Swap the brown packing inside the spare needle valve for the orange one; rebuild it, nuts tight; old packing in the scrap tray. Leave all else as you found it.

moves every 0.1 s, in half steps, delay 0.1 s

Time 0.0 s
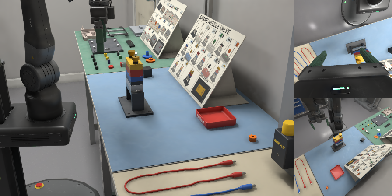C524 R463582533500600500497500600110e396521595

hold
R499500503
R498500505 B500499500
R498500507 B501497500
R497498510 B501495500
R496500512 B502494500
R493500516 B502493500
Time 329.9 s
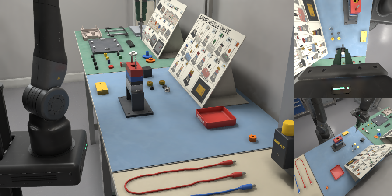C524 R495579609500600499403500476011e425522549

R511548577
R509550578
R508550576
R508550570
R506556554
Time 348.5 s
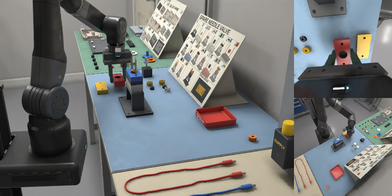C524 R469642606500600500403500476044e422523552

R499514498
hold
hold
hold
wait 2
R501502497
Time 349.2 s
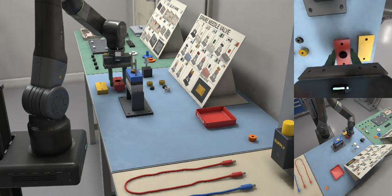C524 R469645605500600500403500476044e424523555

R501504497
R499504498
R499504496
R499506496
R501504497
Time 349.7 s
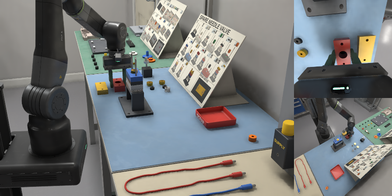C524 R469647605500600500403500476044e424524556

R502504499
R500504500
R499498498
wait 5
R500500500500500500514
R500500500500500500512
hold
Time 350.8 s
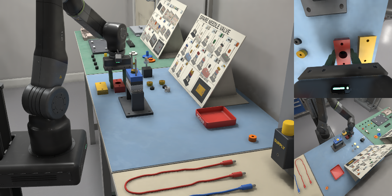C524 R469647605500600500403500476044e425524557

hold
hold
hold
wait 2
R499488498
R499478498
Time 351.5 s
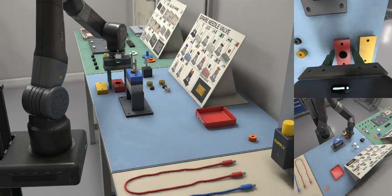C524 R469647605500600499403499476056e425524557

R499464498
R501450497500500500494
R503434497
R502422495
R504414494
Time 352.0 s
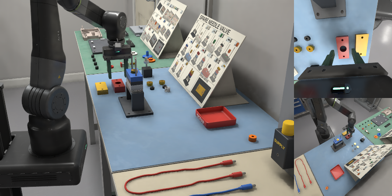C524 R469634605500600500403500476056e421522549

R505408491
R509410484500500500494
R511412474
R515418462500500500494
R518422454
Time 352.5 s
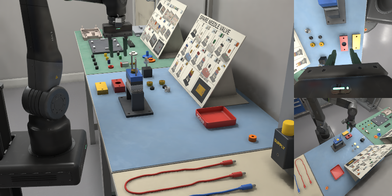C524 R471610601500600500403500476038e414521536

R523428448500500500497
R525434443
R527438438498500501500
R528444433
R529460426
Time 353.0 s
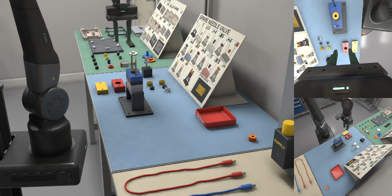C524 R477591585500600500403500476035e407521527

R532478418
R538500416
R538520421
R528548440
R518572463
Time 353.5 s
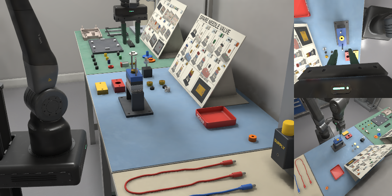C524 R486590564499600501403500476035e403521526

R511582483
R504578494
R501564497
R499548498
R500534500
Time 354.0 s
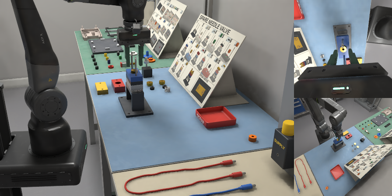C524 R488609561499600500403499476035e406521530

R500520500
R499508498
hold
hold
R500500500
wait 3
R500500500
R498504501
